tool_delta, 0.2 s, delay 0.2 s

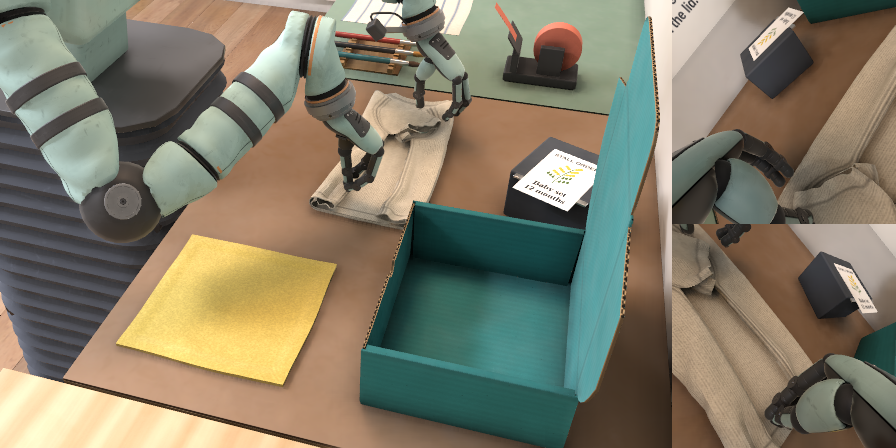R 16 603 839, -25 97 6, 94 26 -22, 0, tips 10 42 103, 18 39 104, 3 44 107. L 153 596 1016, -14 99 7, -87 -16 47, 33, tips 13 -17 105, 18 -62 105, 4 -62 105. Base. Camera 642, 0 63 78, 100 0 0

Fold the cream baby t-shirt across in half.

R515494482488497487501t501497501i501502501m500498499 L488494484510499513500t500500500i500500500m500500500
